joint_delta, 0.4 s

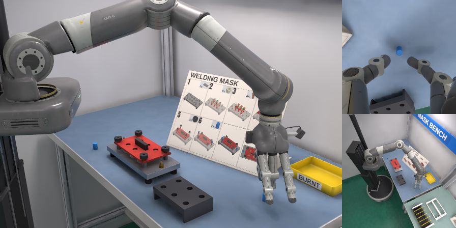R joints -21 70 -48 78 37 68 31, 703 -78 71, -2 0 -100, 5 -100 0, 33, tips 0 -29 176, 30 125 157, 0 27 178, -30 124 157. Torso joints 892. Base. Camera 397 -1122 685, 4 93 -36, 100 -5 -3

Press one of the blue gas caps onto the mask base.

R502506508504517478495499t500500500i500501500m500501500r500500500 B500500500
